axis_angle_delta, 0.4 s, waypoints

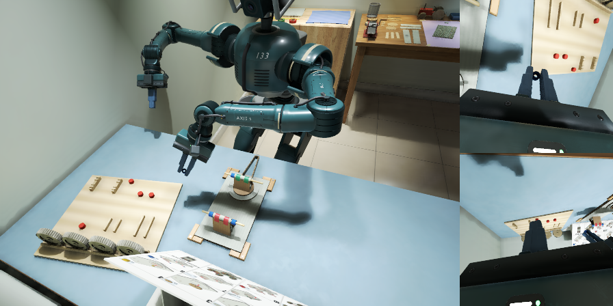R 434 -257 155, 52 41 -75, -62 79 0, 0. L 556 108 128, 47 -20 -86, 39 -83 40, 14. Base. Camera 805 630 712, -47 -55 -69, -71 70 -9

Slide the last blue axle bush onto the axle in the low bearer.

right position: 0.0 0.8 -0.1; gripper: 0.1
left position: -3.6 5.1 0.5; rotation: -0.57 0.49 0.66 20.0; gripper: 0.8
base: 0.0 0.0 0.0
